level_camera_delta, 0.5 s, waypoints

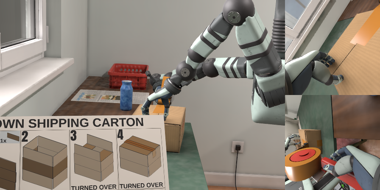R 130 419 1888, 47 -24 -85, -28 87 -40, 15, tips 16 23 104, 17 52 105, 2 49 104, -11 45 101. L 65 397 1449, -1 100 0, 97 1 -24, 46, tips 13 -11 104, 17 -68 105, 4 -70 105, -11 -71 102. Base. Camera 1274, 1 22 98, 100 -4 0

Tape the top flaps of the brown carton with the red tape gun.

R499511494499500500486t495540477i499475489m502490496r501494497 L500503500500500500502t500501500i500499500m500500500r500500500 B500500500
